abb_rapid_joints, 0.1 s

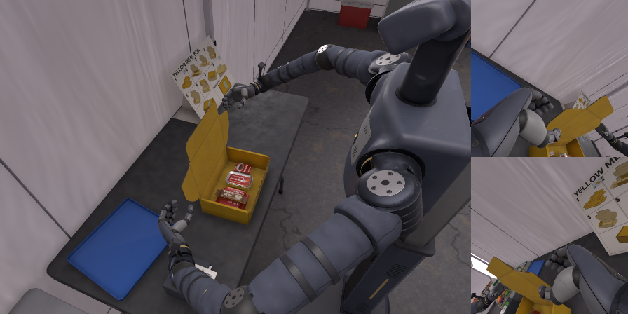R joints 62 52 -103 46 25 66 141, 598 -326 978, -6 99 -9, 100 5 -5, 40, tips 15 19 124, 21 74 125, 4 74 125, -12 75 121, -28 77 109. L joints 67 53 -113 75 48 44 115, 577 194 966, 0 -100 -8, -100 -1 5, 41, tips 15 -19 125, 21 -75 125, 4 -75 125, -12 -75 121, -27 -77 109. Torso joints 780. Base. Camera 218 621 1759, 25 -63 -73, -94 -34 -3
T_ROB_R: MoveAbsJ [61.6,51.9,-103.0,46.2,24.6,66.0,140.6], vmax, fine, tool0;
T_ROB_R: g_MoveTo 39.8;
T_ROB_R: Set_thumb [14.8,19.4,124.4];
T_ROB_R: Set_index [21.2,74.2,125.3];
T_ROB_R: Set_middle [4.2,74.2,125.1];
T_ROB_R: Set_ring [-12.3,75.2,121.2];
T_ROB_R: Set_little [-28.0,77.2,109.1];
T_ROB_L: MoveAbsJ [66.6,52.6,-113.0,75.4,47.7,43.9,115.4], vmax, fine, tool0;
T_ROB_L: g_MoveTo 40.5;
T_ROB_L: Set_thumb [15.2,-19.0,124.5];
T_ROB_L: Set_index [21.1,-74.6,125.0];
T_ROB_L: Set_middle [3.8,-74.6,125.1];
T_ROB_L: Set_ring [-12.5,-74.9,121.5];
T_ROB_L: Set_little [-27.2,-77.3,109.4];
Set_torso [780.2];
Set_base [0.0,0.0,0.0];

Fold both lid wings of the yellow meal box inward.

T_ROB_R: MoveAbsJ [58.8,50.3,-101.4,45.8,28.0,65.2,141.2], vmax, fine, tool0;
T_ROB_R: g_MoveTo 40.2;
T_ROB_R: Set_thumb [14.6,19.0,124.7];
T_ROB_R: Set_middle [4.1,74.1,125.1];
T_ROB_R: Set_ring [-12.3,75.6,121.2];
T_ROB_R: Set_little [-27.9,77.0,109.1];
T_ROB_L: MoveAbsJ [65.5,49.1,-112.0,71.6,49.3,45.3,118.7], vmax, fine, tool0;
T_ROB_L: g_MoveTo 40.3;
T_ROB_L: Set_index [21.1,-74.7,125.0];
T_ROB_L: Set_middle [3.8,-74.7,125.1];
T_ROB_L: Set_ring [-12.5,-74.7,121.4];
T_ROB_L: Set_little [-27.0,-76.4,109.1];
Set_base [-0.1,0.0,0.0];
